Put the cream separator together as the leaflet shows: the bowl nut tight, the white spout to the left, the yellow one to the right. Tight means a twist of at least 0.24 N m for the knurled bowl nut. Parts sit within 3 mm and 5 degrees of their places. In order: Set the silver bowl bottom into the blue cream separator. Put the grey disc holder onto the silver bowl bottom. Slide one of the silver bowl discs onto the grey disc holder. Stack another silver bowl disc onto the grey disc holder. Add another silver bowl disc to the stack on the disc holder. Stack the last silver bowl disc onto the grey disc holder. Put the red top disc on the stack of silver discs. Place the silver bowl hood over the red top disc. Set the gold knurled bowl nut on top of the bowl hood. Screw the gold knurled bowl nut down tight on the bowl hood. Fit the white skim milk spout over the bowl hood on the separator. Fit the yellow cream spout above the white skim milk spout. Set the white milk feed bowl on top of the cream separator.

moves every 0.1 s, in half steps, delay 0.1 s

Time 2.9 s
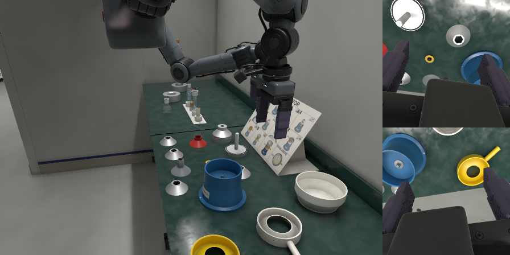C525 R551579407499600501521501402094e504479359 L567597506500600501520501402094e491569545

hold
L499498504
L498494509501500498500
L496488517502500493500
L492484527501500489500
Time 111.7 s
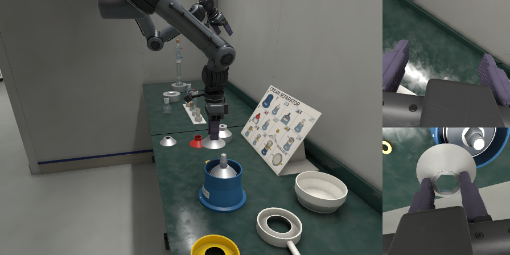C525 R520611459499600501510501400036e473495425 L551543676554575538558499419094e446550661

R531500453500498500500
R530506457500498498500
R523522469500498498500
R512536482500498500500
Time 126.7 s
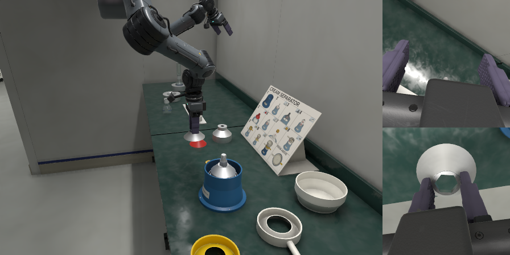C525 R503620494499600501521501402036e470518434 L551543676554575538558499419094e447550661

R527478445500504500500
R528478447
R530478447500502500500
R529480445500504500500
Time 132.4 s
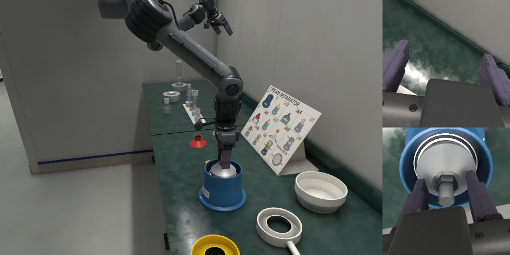C525 R527630448499600501512501401051e473512431 L551543676554575538558499419094e447550661

R500492500
R500480500
R500466500
R499454502
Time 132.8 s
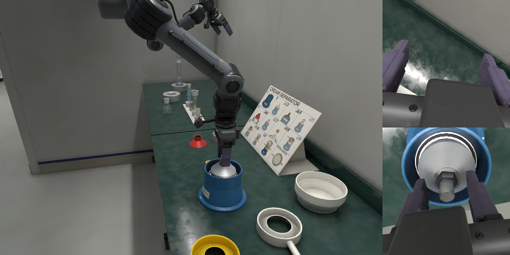C525 R527627448499600501512501401051e473510430 L551543676554575538558499419094e447550661

R496452517
R492460535
R490478556500498500500
R487494571
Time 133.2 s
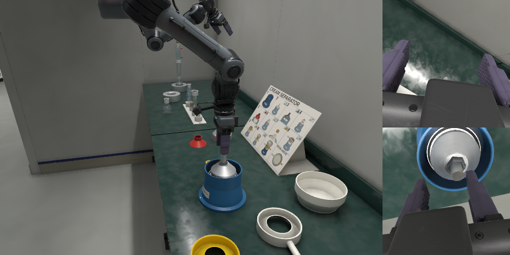C525 R526618453499600500512501401051e473503427 L551543676554575538558499419094e447550661

R486502580500498500500
R484506581500496500500
R485510578
R485514578500498502500
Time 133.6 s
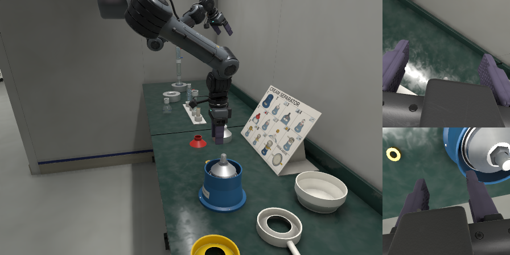C525 R523619471500600500515500401051e473509430 L551543676554575538558499419094e447550661

R485518578
R486522580502498500500
R485526576
R486526574500498500500
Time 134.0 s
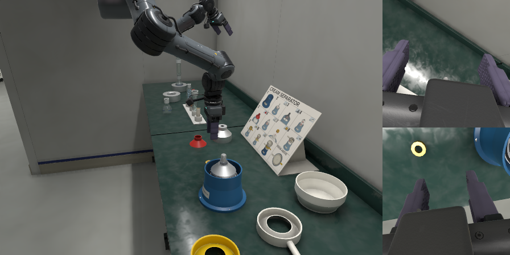C525 R519623488499600501516501401051e475521436 L551543676554575538558499419094e447550661

R485524576
R483524579500498500500
R485526576
R486526574
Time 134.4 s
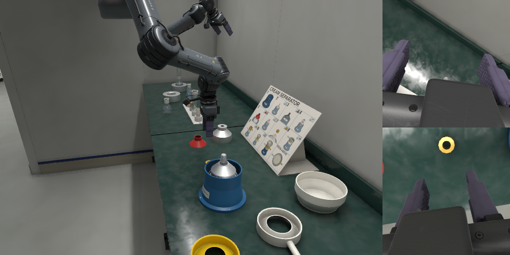C525 R516629506499600501517501402051e476532446 L551543676554575538558499419094e447550661

R486526574500498500500
R486526576
R485524576
R485522576500498500500
